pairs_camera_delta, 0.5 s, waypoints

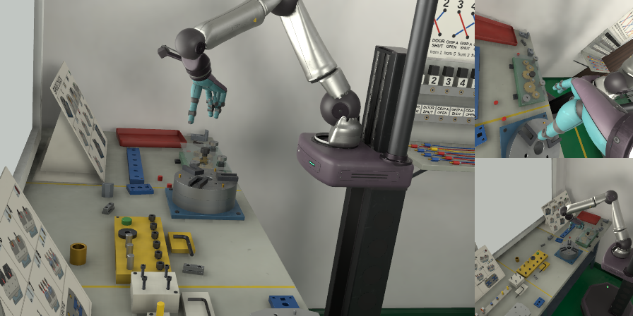R -95 -114 1704, -11 95 30, 50 -21 84, 96, tips 15 -10 124, 24 103 125, 6 103 125, -10 40 66, -21 39 59. Base. Camera 631, 11 -95 -30

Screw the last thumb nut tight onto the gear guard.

position x=+3 y=-12 z=-14 rotation rx=+0.3 ry=-2.1 rz=-0.8 thumb thumb_x=+1 thumb_y=-2 thumb_z=+0 index index_x=+0 index_y=+3 index_z=-1 middle middle_x=+0 middle_y=+4 middle_z=+0 ring ring_x=+0 ring_y=+0 ring_z=+0 little little_x=+0 little_y=+0 little_z=+0
